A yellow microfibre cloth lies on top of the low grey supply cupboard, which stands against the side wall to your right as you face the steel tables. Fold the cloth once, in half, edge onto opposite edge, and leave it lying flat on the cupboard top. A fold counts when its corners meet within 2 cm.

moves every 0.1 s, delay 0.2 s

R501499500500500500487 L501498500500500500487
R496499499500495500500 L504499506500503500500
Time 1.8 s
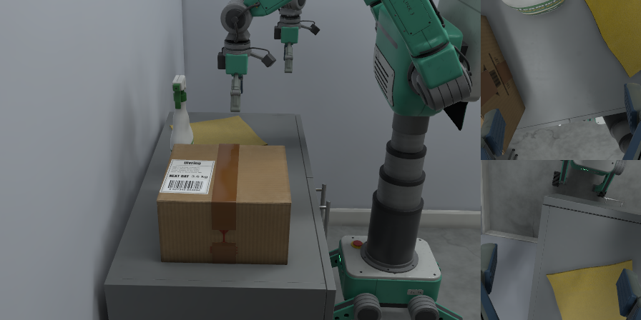C527 R538624664500600500495500400116e584525719 L498619569500600500505500600116e573525560

R488499498500486500473 L507499516500508500473
R480500498500478500500 L510500526500513500500
R474502498500471500486 L513502535500517500484
R471504497500467500500 L515504539500519500500
R471506497500466501486e471527505 L515505538500519500486
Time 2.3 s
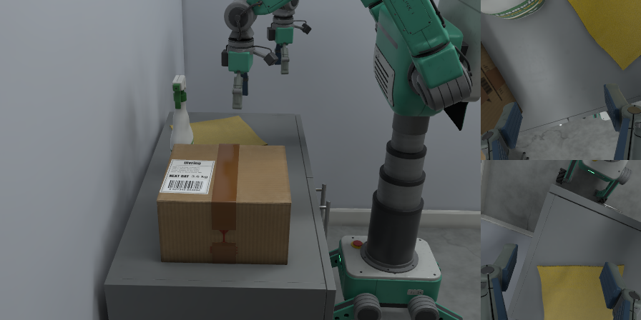C527 R531625662501600500520500402085e579528720 L501620577500600500520500598085e574524562

R472508496499467501500 L515508537500519500500
R472510496499467501486 L515510537501519500486
R473513496500466501500 L514514536501519500500
R475515496500466501486 L514517534500519500486
R477518496500466501500e477529498 L513520532500519500500
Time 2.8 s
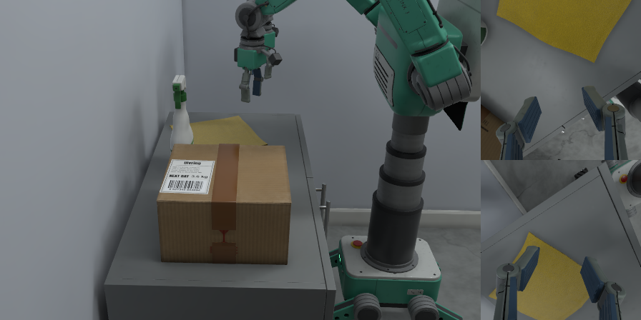C527 R513631660500600500579500439049e562544722 L509626600500600500557500582049e575525570

R480521497500467501500e478530498 L512523529501519500500
R483524498500467500500e481529498 L511528526501519500500
R486525497500467501500e483529498 L509532521501519500500
R491525497500469501500 L507532516500518500500
R495523499500472501500 L505529510500516501500
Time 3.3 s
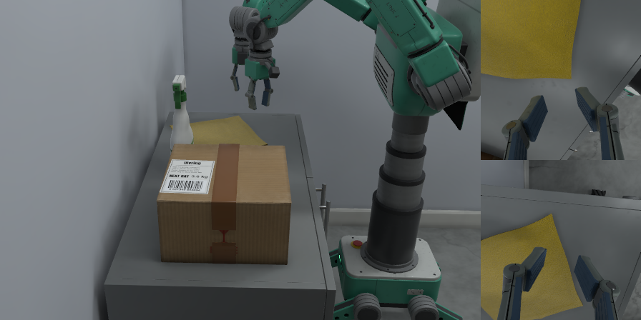C527 R502643659500600500600500498036e552560721 L515641616500600500582500557036e568531578

R498519499500477501500 L504524505501513501500
R500514499500483501500 L503519501501510500500
R501508499500490500500 L502511499500506500500
R501502499500496500500 L501504499
hold
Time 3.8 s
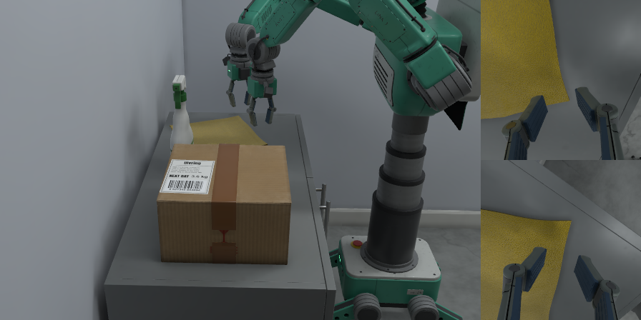C527 R500654659500600500593500536036e548567721 L516653619500600500593500537036e562538580

hold
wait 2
R501498499 L501498499
R502497499 L502497498
L502497498
hold
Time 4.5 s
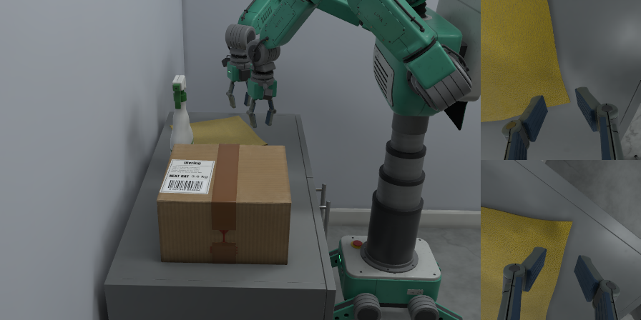C527 R500653659500600500593500536036e548567721 L516653619500600500593500537036e562538580

R501498499
hold
R502502498 L499502501
R503517492 L494517506501501500500
R504530489500501500500e490519489 L490530509
R502528492e491519492 L493528506
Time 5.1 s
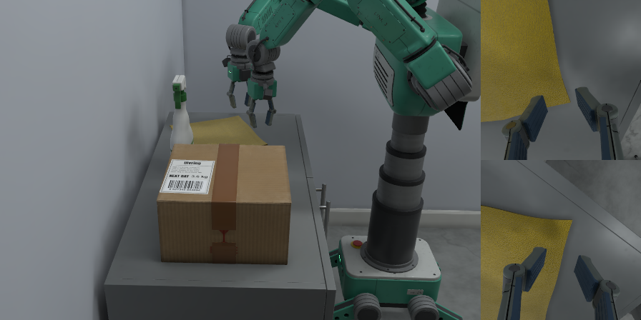C527 R501656657500600500593500536036e547568720 L515656620500600500593500536036e560540581

R501518497 L498518501
R502510499 L502510499
R502507499500500501491 L502507499500501501491
R501504499500500500500 L501505499
R500504499500500499482 L500505499500500499482
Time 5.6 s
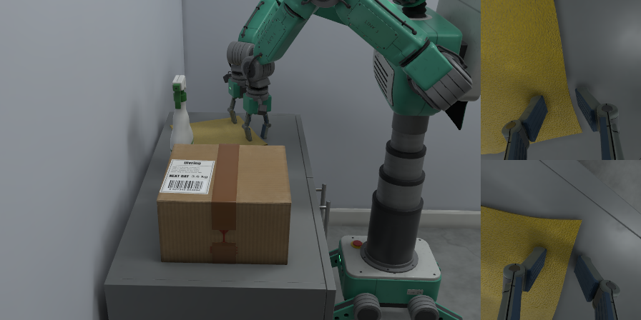C527 R501666655500600500594500535036e545573717 L513666622500600500593500536036e555547585

L500505499
R500504500501500499480 L500504499500500499490
R500503500 L500503498500500499490
R499502500500500499495 L499503498501500499490
R498503499500500499495 L498503497500500500490
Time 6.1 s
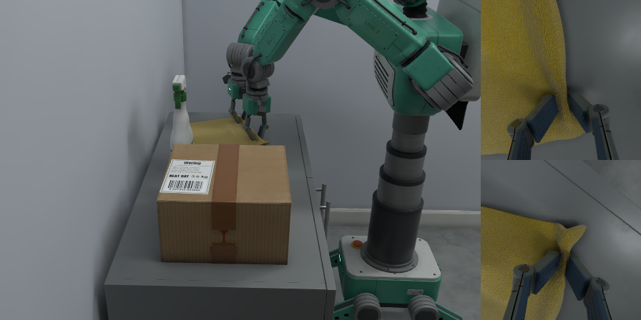C527 R501667655499600500594501535009e545574717 L512667621499600500593501536016e555548585

L498503497500500500490
hold
hold
R500503500
L500503498500501500495
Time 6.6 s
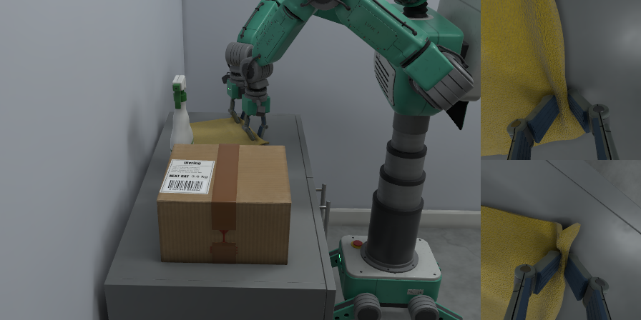C527 R500667654500600499594501535007e544574716 L511667621500600501593500536008e554548584

L500503498500500500495
L500503498500500500495
L500503498500500500495
hold
R499497499500500501500 L500497498499500500500
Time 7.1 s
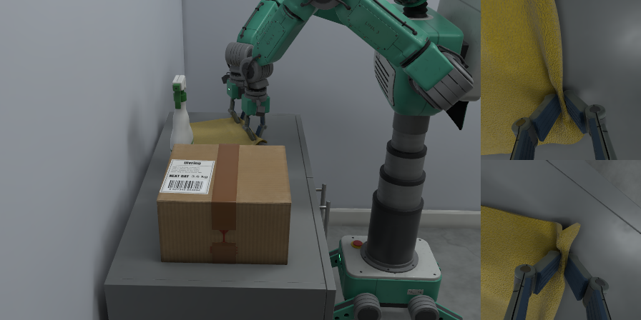C527 R500667654500600499594500535007e544574716 L511667621499600501593500535006e554548584

R498487499500500503500 L498487497499500502500
R495475498499500504500 L495476496499500504500
R491465496498500504500e505488503 L492466495498500504500
R486463493498500504500e503492499 L486463493498500504500
R479466491499500504500e500495492 L479466491499500504500
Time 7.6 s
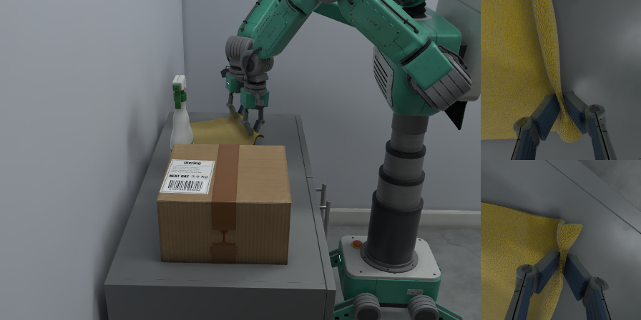C527 R497658654494600497593506535006e546569717 L509658620494600498593506536005e559542584

R475474489499500504500e498500488 L475474489499500504500
R475484489499500504490 L474484488498500504500
R483492492499500503500 L482492492498500503500
R493496497 L493496496
L500498499
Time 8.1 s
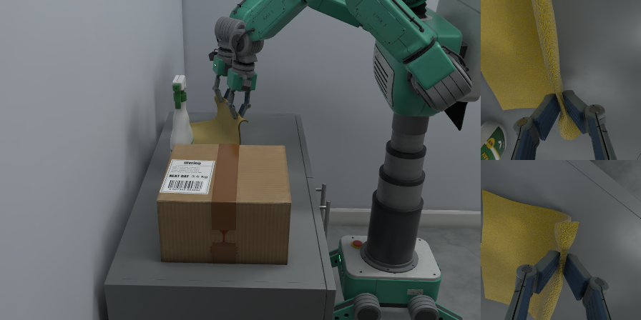C527 R485646649488599495593513535006e546568712 L496646615488599495593513535005e560540581

R502498500500500501500
hold
hold
hold
R499499499 L500499499500500501500
R490500495499499502500 L491500496499500503500
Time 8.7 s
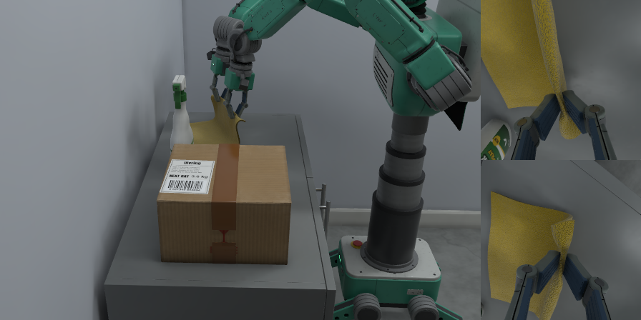C527 R485646649487599495593514535005e546568712 L496646615487599495593514535005e560540581

R480502491499499505500 L482502492498500504500
R474507489498500506500 L476507490498500505500
R472511488498500506500 L475512489499499506500
R473515488498499506500 L476515490499499506500
R475517488498499506500 L479518490498500506500
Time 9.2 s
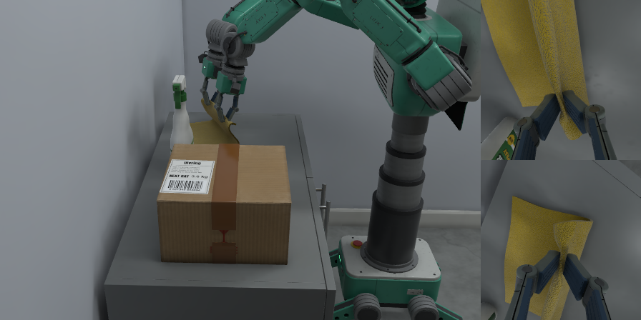C527 R475649645482598493591520535005e544571708 L487649612482598493592520535005e558543582

R479519491498500506500e493527486 L482519492498500506500
R483519493498500507500 L486518494498500507500e490518508
R489516495497499507500 L491514496497499507500e492515507
R493510496497499506529 L495510497498499505528
L498503498499500503500
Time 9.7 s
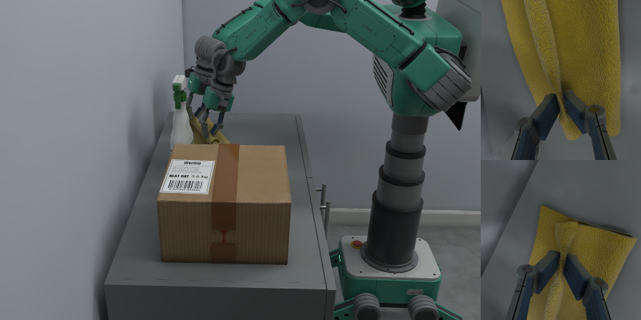C527 R462660640471595489588531535005e541584699 L476660607471595489588532535005e552553586

hold
Le497503498
hold
hold
hold
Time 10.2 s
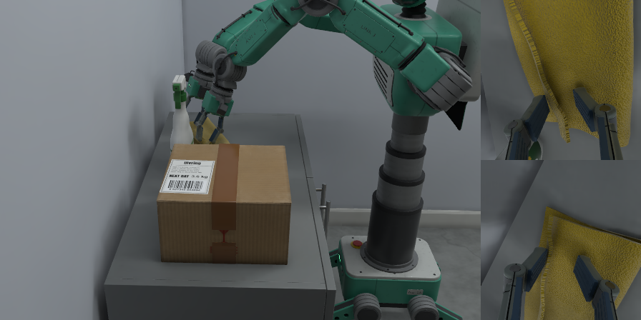C527 R461661639469594487587534535034e540585699 L475661607468594488587534535034e551553586

L501498500
R501498500
hold
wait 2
R498488498 L498488498
R495477498 L495477497
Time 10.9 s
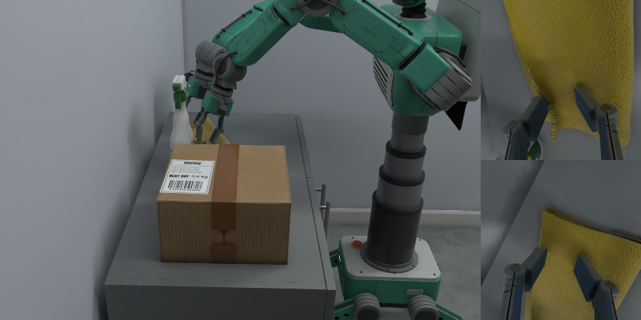C527 R461661639469594487587534535034e540585699 L475661607468594488587534535033e551553586

R502466500501500499500 L501467499501500499500
R511462505502500498500 L512462502501500497500
R521463511502500495500 L524463504502500495500
R528468517502500493500e506481519 L532468505503500494500
R531476522503500492500e507484524 L537476504503500493500
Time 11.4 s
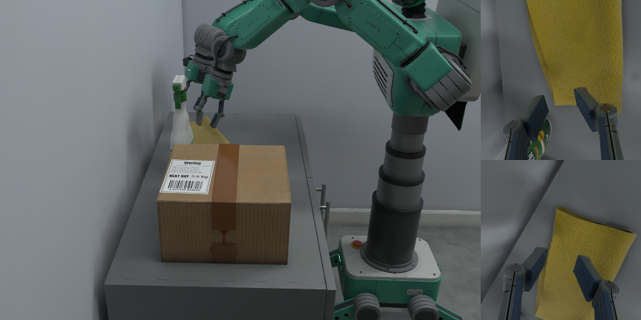C527 R463647640471595489588531536034e542578699 L477647607471595489588531535034e555546582

R531482527503500492500 L541482502502500491500
R529487531503500492500 L543487498503500491500
R527491534503500491500 L542491494503500492500
R521495532503500492500 L537495490503500493500
R514497526503500493500 L529498489502500493500
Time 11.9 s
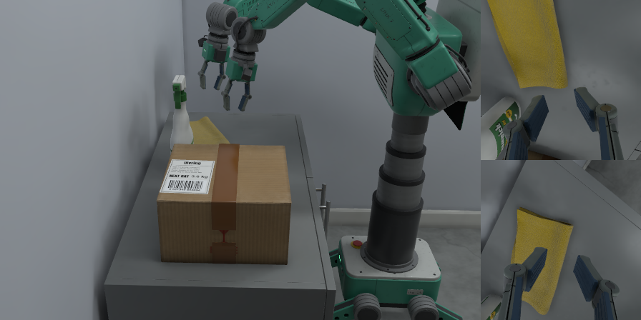C527 R479636656486599494592516537034e548565717 L500636607485599495592516536033e566531572

R507499515 L516499492
R503500505
hold
hold
hold
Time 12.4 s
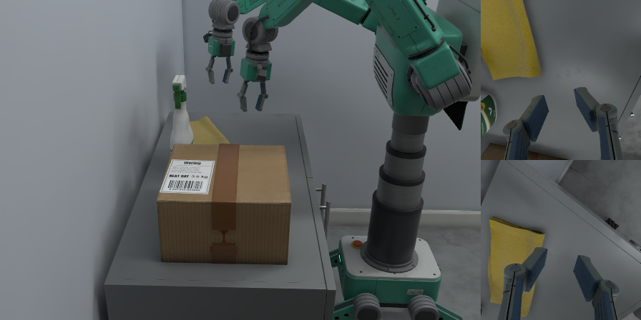C527 R483636664492600496592509538034e550564721 L508635604491600497593510537034e568529567

hold
hold
hold
hold
hold
